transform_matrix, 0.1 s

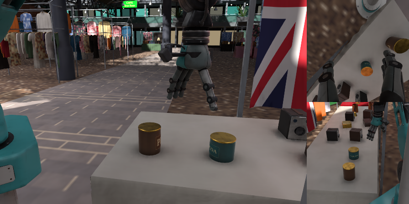R 465 -239 241, 0 0 -100, 0 100 0, 106, tips 0 -64 122, 19 62 123, 0 62 123, -19 62 123. Camera 105 -600 374, 54 79 -27, 83 -56 0
matrix: -1.000 -0.001 0.000 0.465 -0.001 1.000 0.000 -0.239 0.000 0.000 -1.000 0.241; gripper: 0.106; thumb: 0.000 -0.064 0.122; index: 0.019 0.062 0.123; middle: 0.000 0.062 0.123; ring: -0.019 0.062 0.123

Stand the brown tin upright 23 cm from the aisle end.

matrix: -1.000 -0.001 0.000 0.467 -0.001 1.000 0.000 -0.224 0.000 0.000 -1.000 0.239
